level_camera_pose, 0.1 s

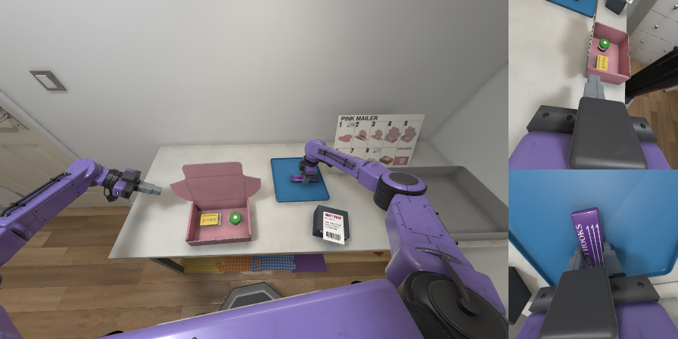R 261 706 524, 0 100 0, 0 0 100, 37. L -364 544 344, 84 54 1, 9 -11 -99, 0. Base. Head -9 50. Camera 726, 0 77 64, 100 0 0
R565677381500600500500500600037 L409636336584554501509489401000 B500500500 E500500

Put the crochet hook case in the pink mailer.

R565671381500600500500500600027
